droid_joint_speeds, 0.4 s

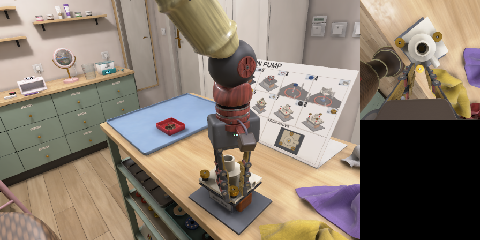R joints 14 11 34 99 0 36 -72, 531 -121 99, 1 0 -100, 85 -53 1, 30. Torso joints 255. Camera 209 -385 466, 54 73 -42, 77 -63 -11

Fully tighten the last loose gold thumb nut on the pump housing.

[-0.01, -0.02, -0.01, 0.01, 0.00, 0.02, 0.05, 0.75, 0.000]
